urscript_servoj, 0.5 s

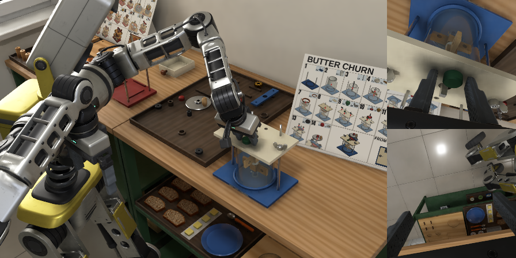R joints 117 57 -70 130 -49 110 -162, 250 -198 332, 0 0 -100, -91 41 0, 110. L joints 112 30 -114 99 88 -96 138, 474 209 181, 13 45 -88, -96 27 0, 38. Torso joints 438. Base. Camera 756 -806 970, -33 75 -58, 93 35 -7
servoj([2.0487, 0.9889, -1.2270, 2.2702, -0.8502, 1.9238, -2.8298]) # right
rq_move(0) # right
servoj([1.9473, 0.5235, -1.9838, 1.7247, 1.5355, -1.6824, 2.4126]) # left
rq_move(166) # left
set_torso([0.438])
set_base([0.000, 0.000, 0.0000])

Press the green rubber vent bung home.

servoj([2.0479, 0.9894, -1.2272, 2.2710, -0.8508, 1.9233, -2.8298]) # right
servoj([1.9481, 0.5273, -1.9838, 1.7291, 1.5349, -1.6822, 2.4143]) # left
rq_move(183) # left
set_base([0.000, 0.000, 0.0004])
